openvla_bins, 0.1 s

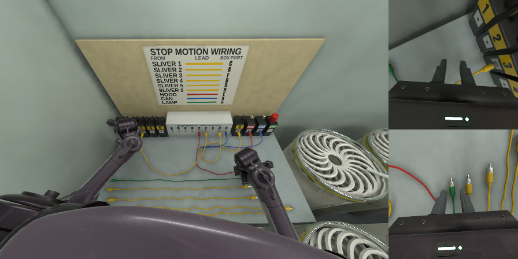R 244 231 631, 26 60 76, 2 78 -62, 27. L -344 74 697, -36 41 84, 48 -69 54, 27. Base. Head 10 52. Camera 680, 0 -61 -79

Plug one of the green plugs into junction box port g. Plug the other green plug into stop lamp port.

128 128 128 128 128 128 63 125 130 127 128 120 118 63 128 128 128 128 128
